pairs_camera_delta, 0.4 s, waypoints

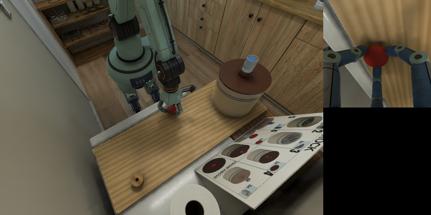R 48 7 708, 8 55 83, -29 81 -51, 39, tips 0 -29 146, 22 13 146, -24 14 146. Base. Camera 647, -8 -56 -83

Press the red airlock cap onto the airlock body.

position x=+0 y=-3 z=-5 grip=-15 thumb thumb_x=+0 thumb_y=+17 thumb_z=-6 index index_x=-21 index_y=-12 index_z=-11 middle middle_x=+20 middle_y=-12 middle_z=-9 | base forward=+0 left=+0 turn_left=+0.0
